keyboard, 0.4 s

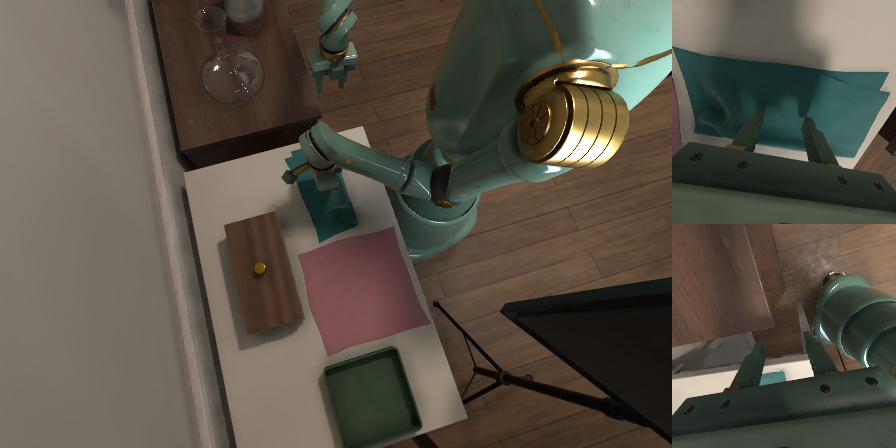R -12 832 631, -7 100 -2, 96 7 28, 50. L -28 884 369, 0 100 -1, -27 1 96, 50. Base. Camera 1738, 0 96 28, 100 0 0

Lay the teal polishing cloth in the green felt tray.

L> a1 f3
